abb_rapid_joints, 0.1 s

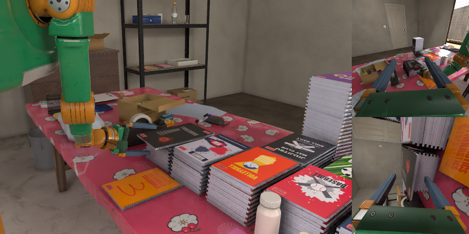R joints 0 -2 -24 55 -91 -62 32, 394 -245 689, 72 -64 -28, -19 20 -96, 80. L joints -14 36 24 125 -62 70 -57, 318 108 992, 36 -93 -7, -93 -36 4, 80. Torso joints 745. Camera -487 -476 1070, 94 15 -31, 16 -99 0
T_ROB_R: MoveAbsJ [0.0,-1.8,-24.1,55.1,-90.6,-62.0,31.9], vmax, fine, tool0;
T_ROB_R: g_MoveTo 80.0;
T_ROB_L: MoveAbsJ [-13.9,35.6,24.0,124.6,-61.9,70.3,-57.2], vmax, fine, tool0;
T_ROB_L: g_MoveTo 80.0;
Set_torso [745.5];

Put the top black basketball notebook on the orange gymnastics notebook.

T_ROB_R: MoveAbsJ [1.8,-0.4,-25.0,53.9,-93.3,-64.1,34.7], vmax, fine, tool0;
T_ROB_L: MoveAbsJ [-13.9,35.5,24.1,124.6,-61.9,70.3,-57.3], vmax, fine, tool0;
